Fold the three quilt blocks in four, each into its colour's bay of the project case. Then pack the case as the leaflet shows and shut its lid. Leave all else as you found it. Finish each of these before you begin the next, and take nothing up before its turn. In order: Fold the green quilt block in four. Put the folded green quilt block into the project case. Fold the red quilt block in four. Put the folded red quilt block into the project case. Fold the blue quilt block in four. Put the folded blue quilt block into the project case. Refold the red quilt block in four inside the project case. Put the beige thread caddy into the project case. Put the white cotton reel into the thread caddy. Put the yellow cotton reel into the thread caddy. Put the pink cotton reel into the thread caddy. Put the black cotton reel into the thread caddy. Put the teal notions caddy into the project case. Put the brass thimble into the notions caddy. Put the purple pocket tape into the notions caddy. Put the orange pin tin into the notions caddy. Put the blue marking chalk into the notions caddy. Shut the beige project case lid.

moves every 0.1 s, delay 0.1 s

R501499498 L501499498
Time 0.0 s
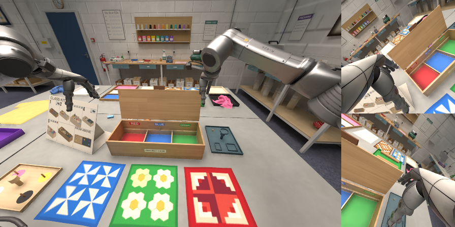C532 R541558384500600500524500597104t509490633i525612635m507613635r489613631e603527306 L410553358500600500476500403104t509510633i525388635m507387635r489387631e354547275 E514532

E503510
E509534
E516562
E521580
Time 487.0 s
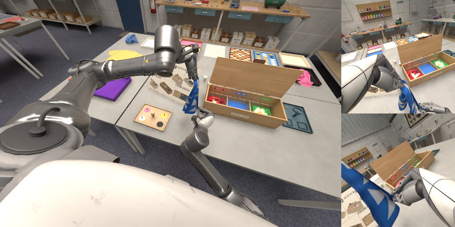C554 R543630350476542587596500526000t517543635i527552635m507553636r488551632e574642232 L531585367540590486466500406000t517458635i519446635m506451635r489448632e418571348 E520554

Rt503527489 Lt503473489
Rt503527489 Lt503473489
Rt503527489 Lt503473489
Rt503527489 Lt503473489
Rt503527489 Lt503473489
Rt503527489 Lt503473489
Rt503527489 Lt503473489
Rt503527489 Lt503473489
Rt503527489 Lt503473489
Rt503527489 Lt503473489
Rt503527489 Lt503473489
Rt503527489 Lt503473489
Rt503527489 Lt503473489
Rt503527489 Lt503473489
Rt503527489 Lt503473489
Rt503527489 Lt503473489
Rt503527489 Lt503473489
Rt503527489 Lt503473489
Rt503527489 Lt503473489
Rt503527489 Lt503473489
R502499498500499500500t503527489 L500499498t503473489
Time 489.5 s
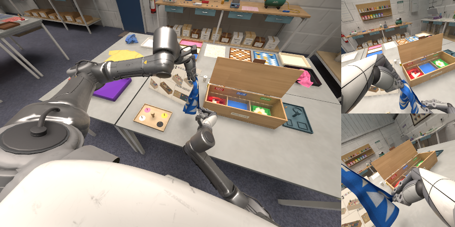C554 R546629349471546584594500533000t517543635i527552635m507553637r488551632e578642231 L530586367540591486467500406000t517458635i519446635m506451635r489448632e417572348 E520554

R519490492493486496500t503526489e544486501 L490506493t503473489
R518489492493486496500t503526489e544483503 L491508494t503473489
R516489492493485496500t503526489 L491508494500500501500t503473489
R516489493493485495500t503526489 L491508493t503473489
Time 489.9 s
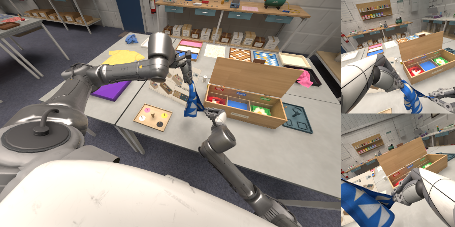C554 R553626345457556571585499553000t517543635i527552635m507553637r488551632e595637231 L525590365539591486467500406000t517458635i519446635m506451635r489448632e412573345 E520554

R515490493493486495500t503526489 L492508492t503473489
R514489494492486495500t503526489 L492509491500501501500t503473489
R512488493492487494500t503526489 L493510490t503473489
R510488493492488492500t503526489e537468513 L494509490500500502500t503473489
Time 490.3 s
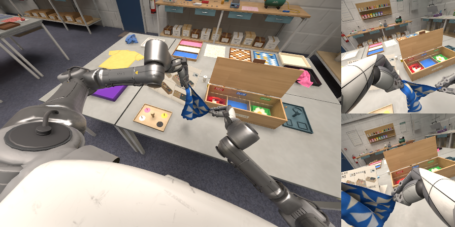C554 R559622343449567554572499569000t517544635i527552635m507553637r488551632e613627233 L521594362538591486466499406000t517458635i519446635m506451635r489448632e408575343 E520554

R509488493492488491500t503526489e535467515 L494510489t503473489
R509488492492488491500t503526489e531467515 L494511489499500502500t503473489
R507487491492489490500t503526489e528468515 L494512489499500503500t503473489
R506486491492489490500t503526489 L494511488t503473489
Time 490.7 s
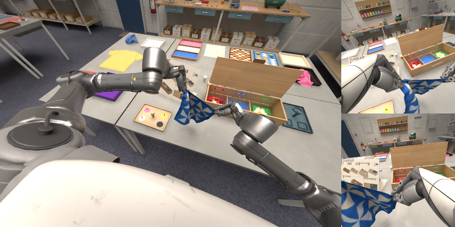C554 R563618339450579537559500581000t517544635i527552635m507553637r488551632e627614238 L519599358536592485466498406000t517457635i519446635m506451635r489448632e406577341 E520554

R505486490492489490500t503526489 L494512488500500502500t503473489
R504486490492489490500t503525489 L494513488499500502500t503473489
R503486490492489490500t503525490 L494513488499501502500t503473489
R502487490492489491500t503525490 L494513488499501502500t503473489
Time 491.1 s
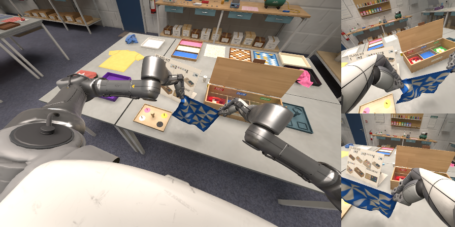C554 R565613334458589520545501589000t517544635i527552635m507554637r488551632e636600244 L516604353533593484467496406000t517457635i519446635m506451635r489448632e405580339 E520554

R501489492493491493500t503525490 L494511490499500502500t503473489
R500491494495493495500t503525490 L495508492t503473489
R501495496497496497500t503525490 L497504496500500501500t503473489
Rt503525490 Lt503473489
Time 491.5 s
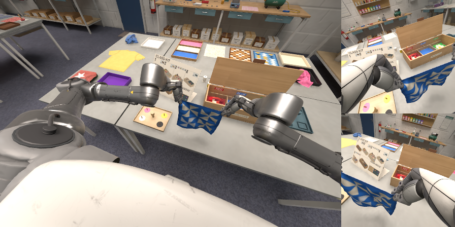C554 R565609331466594507534505594000t517545635i528553635m507554637r488551632e640590250 L514609350531594483466494406000t517457635i519446635m506451634r489448632e403583337 E520554

Rt503525489 Lt503473489
R500499499t503525489 Lt503473489
Rt503525489 Lt503473489
Rt503525489 Lt503473489
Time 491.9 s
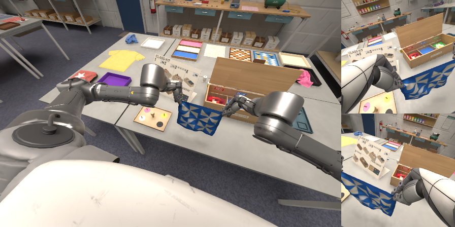C554 R566609331466594506534506594000t518545635i528553635m507554637r488551632e641589250 L514609350530594483466494406000t517457635i519446635m506451634r489448632e403583337 E520554

Rt503525489 Lt503473489
Rt503525489 Lt503473489
Rt503525489 Lt503473489
Rt503525489 Lt503473489
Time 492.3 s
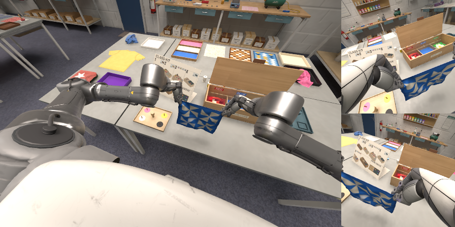C554 R566609331466594506534506594000t518545635i528553635m507554637r488551632e641589250 L514609350530594483466494406000t517457635i519446635m506451634r489448632e403583337 E520554

Rt503525489 Lt503473489
Rt503525489 Lt503473489
Rt503525489 Lt503473489
Rt503525489 Lt503473489
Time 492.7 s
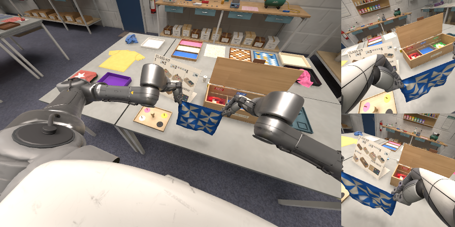C554 R566609331466594506534506594000t518545635i528553635m507554637r488551632e641589250 L514609350530594483466494406000t517457635i519446635m506451634r489448632e403583337 E520554

Rt503525489 Lt503473489
Rt503525489 Lt503473489
Rt503525489 Lt503473489
Rt503525489 Lt503473489
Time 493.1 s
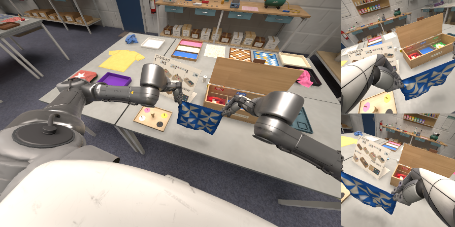C554 R566609331466594506534506594000t518545635i528553635m507554637r488551632e641589250 L514609350530594483466494406000t517457635i519446635m506451634r489448632e403583337 E520554

Rt503525489 Lt503473489
Rt503525489 Lt503473489
Rt503525489 Lt503473489
Rt503525489 Lt503473489
Rt503525489 Lt503473489
Rt503525489 Lt503473489
Rt503525489 Lt503473489
Rt503525489 Lt503473489
Rt503525489 Lt503473489
Rt503525489 Lt503473489
Rt503525489 Lt503473489
Rt503525489 Lt503473489
Rt503525489 Lt503473489
Rt503525489 Lt503473489
Rt503525489 Lt503473489
Rt503525489 Lt503473489
Rt503525489 Lt503473489
Rt503525489 Lt503473489
Rt503525489 Lt503473489
Rt503525489 Lt503473489
Rt503525489 Lt503473489
Rt503525489 Lt503473489
Rt503525489 Lt503473489
Rt503525489 Lt503473489
Rt503525489 Lt503473489
Rt503525489 Lt503473489
Rt503525489 Lt503473489
Rt503525489 Lt503473489
Rt503525489 Lt503473489
Rt503525489 Lt503473489
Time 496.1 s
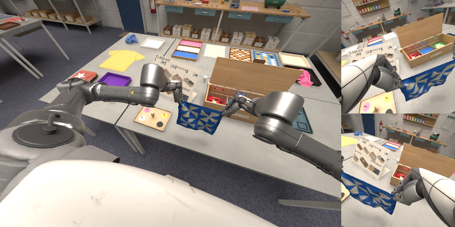C554 R566609331466594506534506594000t518545635i528553635m507554637r488551632e641589250 L514609350530594483466494406000t517457635i519446635m506451634r489448632e403583337 E520554

Rt503525489 Lt503473489
Rt503525489 Lt503473489
Rt503525489 Lt503473489
Rt503525489 Lt503473489
Rt503525489 Lt503473489
Rt503525489 Lt503473489
Rt503525489 Lt503473489
Rt503525489 Lt503473489
Rt503525489 Lt503473489
Rt503525489 Lt503473489
Rt503525489 Lt503473489
Rt503525489 Lt503473489
Rt503525489 Lt503473489
Rt503525489 Lt503473489
Rt503525489 Lt503473489
Rt503525489 Lt503473489
Rt503525489 Lt503473489
Rt503525489 Lt503473489
Rt503525489 Lt503473489
Rt503525489 Lt503473489
Rt503525489 Lt503473489
Rt503525489 Lt503473489
Rt503525489 Lt503473489
Rt503525489 Lt503473489
Rt503525489 Lt503473489
R501500500t503525489 Lt503473489
R502500504501500500500t503525489 L501499504t503473489
R504500509t503525489 L503499509501500500500t503473489
R505501513502501500500t503525489 L505501514t503473489
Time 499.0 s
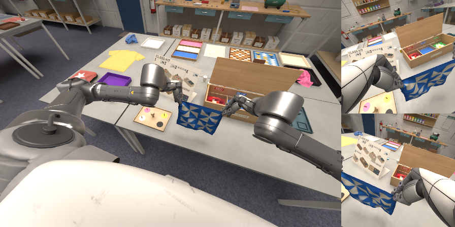C554 R566609332466594506534506594000t518545635i528553635m507554637r488551632e641589250 L514609350530594483466494406000t517457635i518446635m506451634r489448632e403583337 E520554

R506502516502501500500t503525489 L505502517502500499500t503473489
R507503517502500500500t503525489 L505502518t503473489e503499502
R507503517502500499500t503525489 L505502517502500499500t503473489e504498503
R507503517t503525489 L506502517t503473489
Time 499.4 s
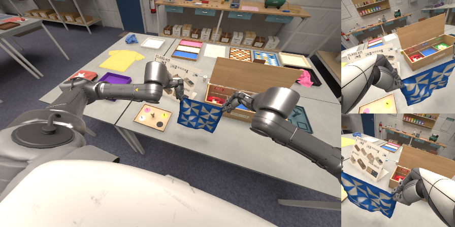C554 R568610338467594508534504594000t518545635i528553635m507554637r488551632e640589252 L517610357531594485466496406000t517457635i519446635m506451634r489448632e405583338 E520554

R507503517502501500500t503525489 L505503518502500499500t503473489
R507504517503501500500t503525489 L505503518t503473489
R507504517t503525489e498500504 L505503518502499499500t503473489
R507504517502500500500t503525489 L506503517502499499500t503473489
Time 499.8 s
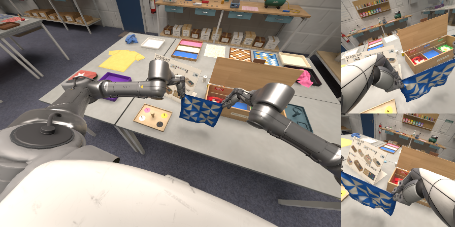C554 R571612346468594510534502594000t518545635i528553635m507554637r488551632e639590254 L519612365531594487466498406000t517457635i519446635m506451634r489448632e407583339 E520554

R507505517502500499500t503525489 L505504517502500499500t503473489
R507506516503500499500t503525489 L505504517502500499500t503473489
R507506516t503525489 L505505517502500499500t503473489
R507507516502501500500t503525489 L505506516502500499500t503473489
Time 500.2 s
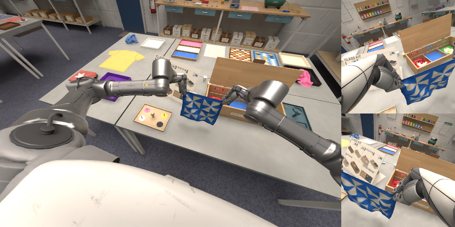C554 R574614353468594512533499594000t518545635i528553635m507554637r488551632e638590256 L522614372532594489466500406000t517457635i519447635m506451634r489448632e410585340 E520554

R507507516502501500500t503525489 L505507517502500499500t503473489
R507508516503501499500t503525489 L505507517502500499500t503473489
R506508515t503525489 L504507516502499499500t503473489
R505507512502500500500t503525489 L504505513502499499500t503473489
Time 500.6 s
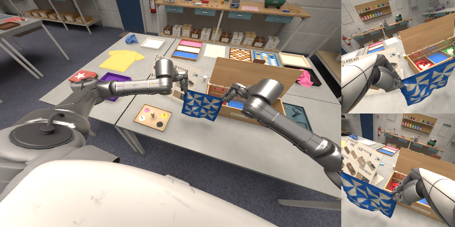C554 R577617361469594514534497594000t518545635i528553635m507554637r488551632e636591259 L525618380533594491466503406000t517458635i519447635m506451634r489448632e413586340 E520554

R504505509t503525489 L503504510t503473489
R503503504t503525489 L501502505t503473489
Rt503525489 L499500501501500500500t503473489
Rt503525489 Lt503473489
